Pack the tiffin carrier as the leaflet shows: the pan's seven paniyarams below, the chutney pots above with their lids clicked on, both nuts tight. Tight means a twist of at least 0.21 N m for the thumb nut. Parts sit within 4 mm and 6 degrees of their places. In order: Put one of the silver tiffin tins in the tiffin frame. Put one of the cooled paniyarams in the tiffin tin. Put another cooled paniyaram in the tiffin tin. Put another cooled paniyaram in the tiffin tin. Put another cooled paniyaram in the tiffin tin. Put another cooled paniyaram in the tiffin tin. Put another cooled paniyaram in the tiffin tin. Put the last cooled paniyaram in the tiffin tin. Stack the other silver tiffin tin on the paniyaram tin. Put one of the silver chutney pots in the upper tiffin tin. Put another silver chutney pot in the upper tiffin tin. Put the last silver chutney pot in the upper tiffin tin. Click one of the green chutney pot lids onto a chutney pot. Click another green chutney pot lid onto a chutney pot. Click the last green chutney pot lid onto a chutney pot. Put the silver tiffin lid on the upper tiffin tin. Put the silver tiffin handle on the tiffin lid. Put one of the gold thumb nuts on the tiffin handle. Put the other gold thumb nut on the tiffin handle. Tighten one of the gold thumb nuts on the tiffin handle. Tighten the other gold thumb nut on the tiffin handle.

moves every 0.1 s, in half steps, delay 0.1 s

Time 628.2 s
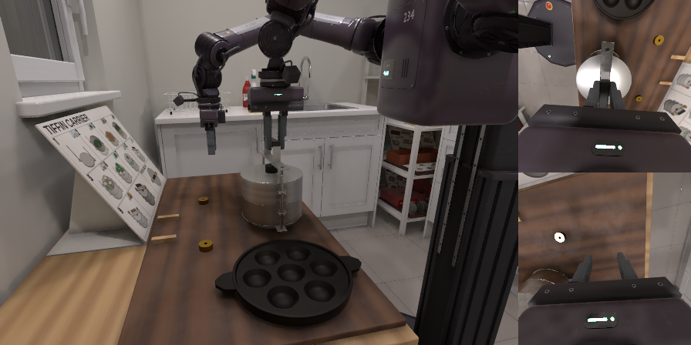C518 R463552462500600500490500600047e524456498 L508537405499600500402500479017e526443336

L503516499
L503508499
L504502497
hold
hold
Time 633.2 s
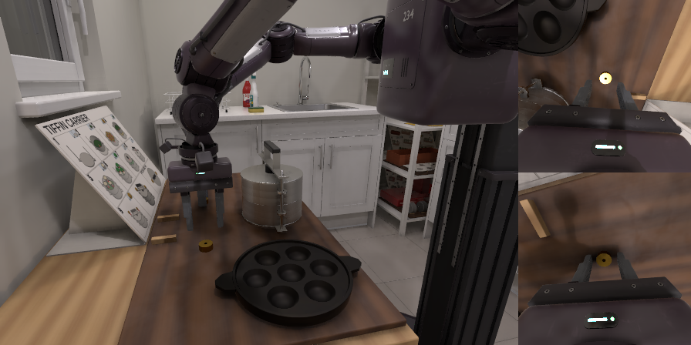C518 R460580430500600500490500599047e515475471 L473568374500600500402500478046e521463329

hold
hold
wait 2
R504496502500500500494
R506482501500496500500
R509468500500488500500
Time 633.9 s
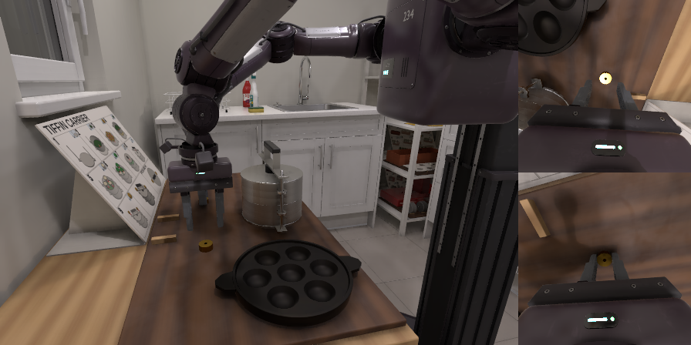C518 R461580431500600500490500599027e515475471 L473568374500600500402500478046e521463329

R517462502500474500500
R528464503500458500500
R537460503500440500500
R546454503501426498500e509462525
R551448502500420500500
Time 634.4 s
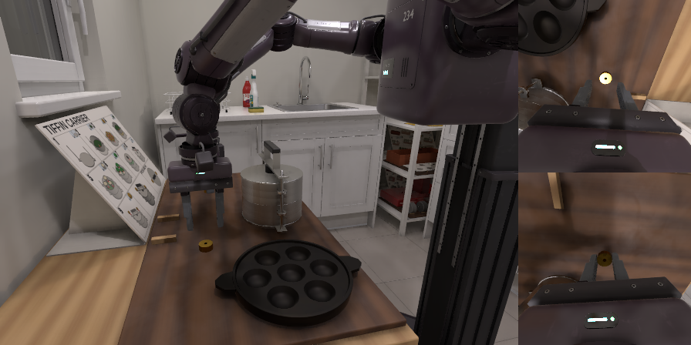C518 R465571431499600500465500594027e516465476 L473568374500600500402500478046e522463329

R553446503498416499500
R553446503499414497500
R553448503501414498500
R551448502500414500500
R553448503500414500500e524460519
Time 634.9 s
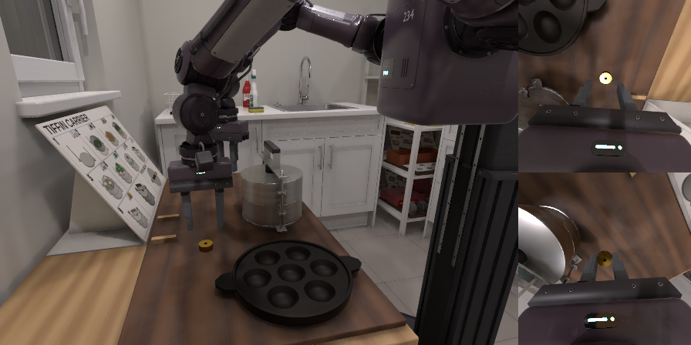C518 R478558431500600500409500541027e521450484 L473568374500600500402500478046e522463329

R552448504500414500500e524464519
R550446503501414498500
R551446502501414498500
R551450502500416500500
R546454502500426500500
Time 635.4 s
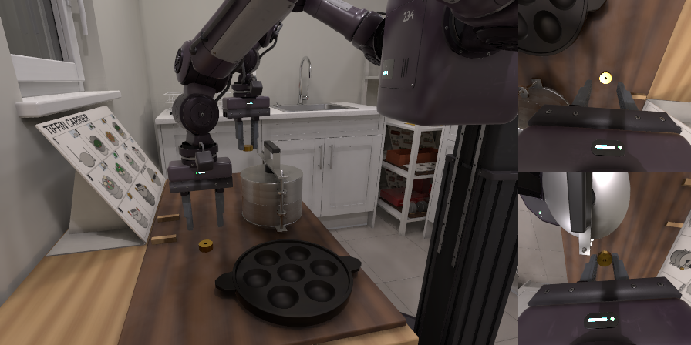C518 R493542432500600500412500453027e530437489 L473568374500600500402500478046e522463329

R538460501500438500500
R529472501501454498500
R520482501501470498500
R511490501500486500500
hold
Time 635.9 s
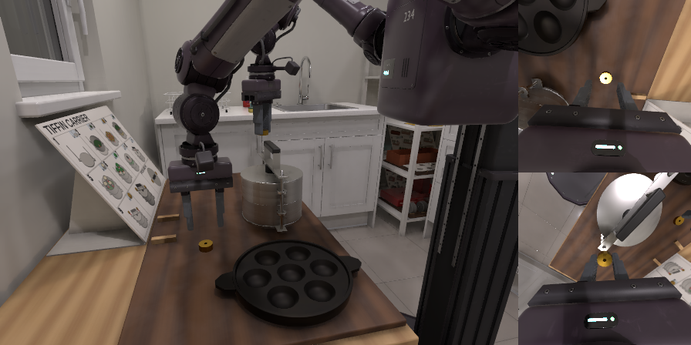C518 R502533433500600500448500415027e537430492 L473568374500600500402500478046e521463329

R502500501500500500500
hold
hold
hold
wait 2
R500516500 L501514503
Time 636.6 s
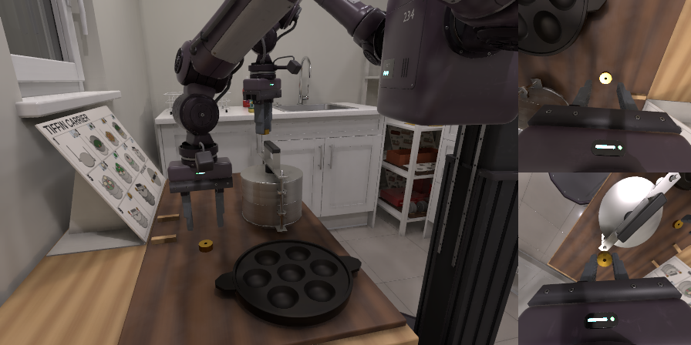C518 R502533433500600500449500414027e537429492 L473568374500600500402500478046e521463329

R500536500 L499528502
R500544500 L499540502
R500540500 L500544500
R502530501 L502536501
R504518500 L502524501
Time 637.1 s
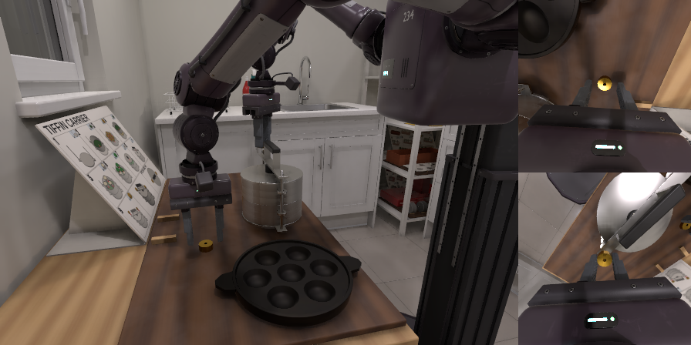C518 R502541433500600500449500414027e533433491 L473576374501600500402501478046e520468331

R504512500 L503510499
R504510500
R502506501
hold
hold
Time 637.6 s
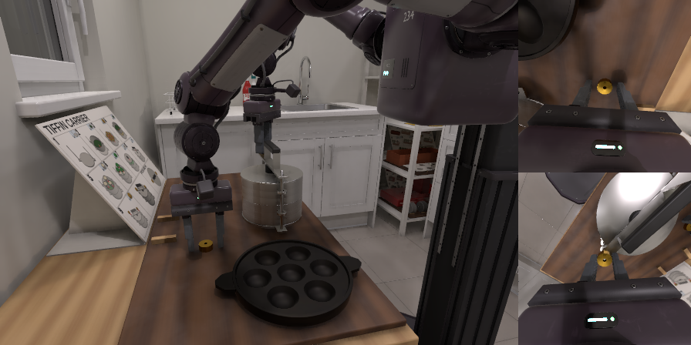C518 R502545433500600500449500414027e531435490 L473580374500600500402500478046e519470331

hold
hold
hold
R500498500
hold
hold
L502500501500500500476
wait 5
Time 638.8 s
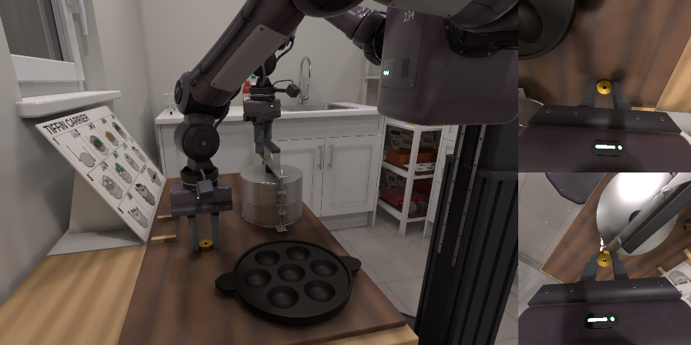C518 R502545433500600500449500414027e531435490 L473580374500600500402500478028e519470332

L503498499
L503498499500500500493
L503488499500500500504
L502470501
L505448503500498500500
L513424505500492500500
L530410511500482500500
